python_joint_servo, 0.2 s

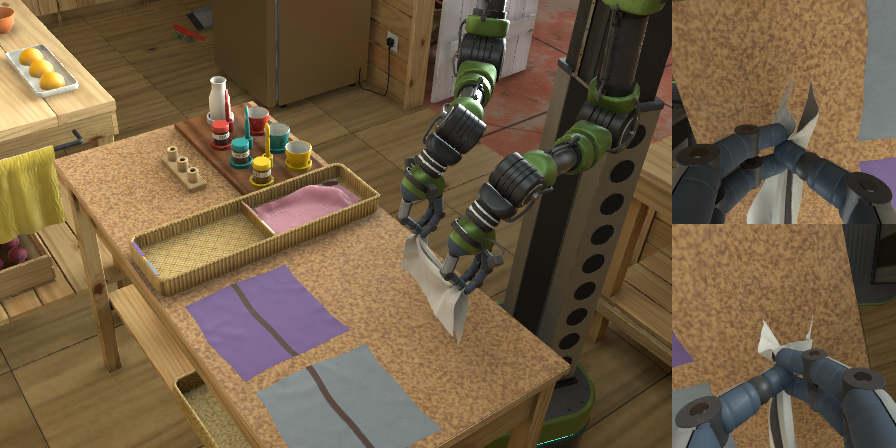R joints -56 14 85 -30 -76 -125, 403 181 181, -4 -1 -100, -100 -6 4, 0, tips 0 -2 141, 12 3 144, -12 6 145. L joints 29 -17 118 18 -64 152, 392 361 181, 2 0 -100, 100 6 2, 0, tips 0 2 141, 12 -7 145, -12 -4 144. Torso joints 806. Base. Camera 1001 1330 1183, -27 -74 -61, -95 32 3
right.servo_j([-0.985, 0.240, 1.487, -0.531, -1.323, -2.189])
right.gripper.move(0.000)
right.move_thumb(0.000, -0.002, 0.141)
right.move_index(0.012, 0.003, 0.144)
right.move_middle(-0.012, 0.006, 0.145)
left.servo_j([0.500, -0.299, 2.061, 0.314, -1.113, 2.660])
left.gripper.move(0.000)
left.move_thumb(0.000, 0.002, 0.141)
left.move_index(0.012, -0.007, 0.145)
left.move_middle(-0.012, -0.004, 0.144)
torso.move(0.806)
base.move(0.000, 0.000, 0.000)

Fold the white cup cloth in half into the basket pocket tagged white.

right.servo_j([-0.989, 0.245, 1.479, -0.533, -1.323, -2.185])
right.move_thumb(0.000, 0.009, 0.135)
right.move_index(0.012, -0.007, 0.140)
right.move_middle(-0.012, -0.007, 0.139)
left.servo_j([0.509, -0.297, 2.057, 0.320, -1.115, 2.652])
left.move_thumb(0.000, -0.009, 0.136)
left.move_index(0.012, 0.006, 0.139)
left.move_middle(-0.012, 0.006, 0.139)
base.move(0.007, -0.054, -0.018)
